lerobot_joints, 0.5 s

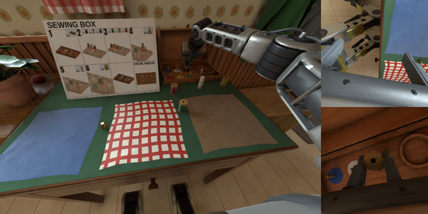R joints 95 25 -94 47 77 -61 -148, 720 -257 846, 57 -7 -82, -11 -99 0, 30. L joints 69 119 -51 134 133 -94 -81, 191 334 894, -9 -36 -93, 97 -23 0, 110. Torso joints 234. Base. Head -8 46. Camera 120 -11 1108, 69 -10 -72, -14 -99 0
{"right_j1.pos": 94.6, "right_j2.pos": 25.0, "right_j3.pos": -94.0, "right_j4.pos": 46.5, "right_j5.pos": 76.6, "right_j6.pos": -61.1, "right_j7.pos": -147.6, "right_grip.pos": 27, "left_j1.pos": 68.6, "left_j2.pos": 118.6, "left_j3.pos": -51.3, "left_j4.pos": 134.1, "left_j5.pos": 132.9, "left_j6.pos": -93.7, "left_j7.pos": -81.3, "left_grip.pos": 100, "t1.pos": 234.0, "forward.pos": 0.0, "left.pos": 0.0, "turn_left.pos": 0.0, "pan.pos": -8.0, "tilt.pos": 46.0}

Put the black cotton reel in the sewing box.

{"right_j1.pos": 92.7, "right_j2.pos": 25.1, "right_j3.pos": -94.1, "right_j4.pos": 46.8, "right_j5.pos": 75.6, "right_j6.pos": -59.4, "right_j7.pos": -146.8, "right_grip.pos": 24, "left_j1.pos": 68.7, "left_j2.pos": 118.6, "left_j3.pos": -51.3, "left_j4.pos": 134.1, "left_j5.pos": 132.9, "left_j6.pos": -93.7, "left_j7.pos": -81.3, "left_grip.pos": 100, "t1.pos": 234.1, "forward.pos": 0.2, "left.pos": 0.0, "turn_left.pos": 0.0, "pan.pos": -8.0, "tilt.pos": 46.1}
